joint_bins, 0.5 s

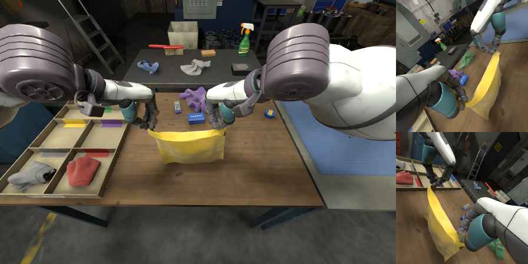R joints 94 51 -60 142 63 -85 49, 508 -62 1073, 0 0 -100, 82 58 0, 0, tips 21 58 149, 30 66 152, 6 66 151. L joints 104 69 -71 143 70 -70 43, 509 157 1073, 0 0 -100, -83 55 0, 0, tips 20 -57 150, 32 -68 154, 6 -62 151. Torso joints 454. Base. Head 0 50. Camera 206 0 1406, 64 0 -77, 0 -100 0

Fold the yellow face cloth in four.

118 129 122 119 115 138 119 0 128 128 128 128 128 128 128 128 128 116 124 122 118 112 137 124 0 128 128 128 128 128 128 128 128 128 128 128 128 128 128 128
